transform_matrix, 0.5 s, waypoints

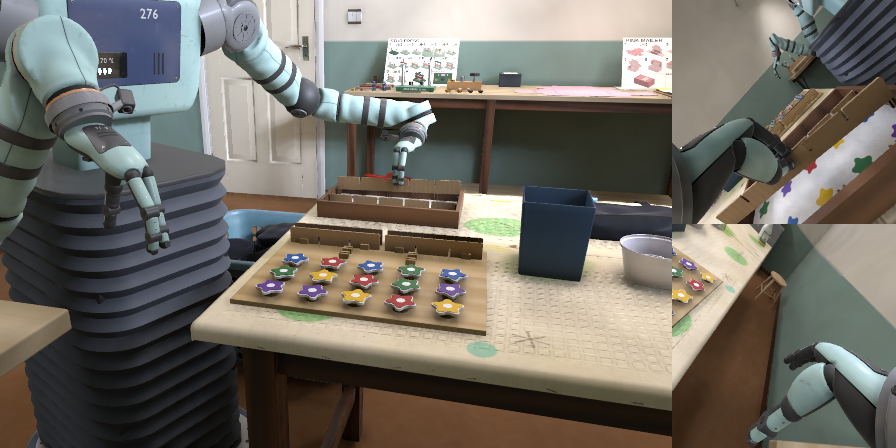R 420 -196 170, 0 0 -100, 100 0 0, 81, tips 13 -10 103, 18 89 104, 3 89 105. L 284 527 59, 13 -37 -92, -38 84 -39, 0, tips 13 -39 102, 18 -44 106, 4 -48 105. Base. Camera 936 -476 364, -61 73 -32, 77 64 0
right matrix: 0.001 1.000 -0.002 0.420 1.000 -0.001 -0.001 -0.196 -0.001 -0.002 -1.000 0.170; gripper: 0.081; thumb: 0.013 -0.010 0.103; index: 0.018 0.089 0.104; middle: 0.003 0.089 0.105
left matrix: -0.913 -0.384 0.134 0.284 -0.406 0.836 -0.369 0.527 0.030 -0.392 -0.920 0.059; gripper: 0.000; thumb: 0.013 -0.039 0.102; index: 0.018 -0.044 0.106; middle: 0.004 -0.048 0.105
base: 0.000 0.000 0.000

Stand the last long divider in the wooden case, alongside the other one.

right matrix: 0.001 1.000 -0.001 0.420 1.000 -0.001 -0.001 -0.196 -0.001 -0.001 -1.000 0.170
left matrix: -0.914 -0.378 0.148 0.286 -0.406 0.836 -0.368 0.524 0.015 -0.397 -0.918 0.058; thumb: 0.017 -0.066 0.085; index: 0.015 -0.023 0.094; middle: 0.004 -0.035 0.097
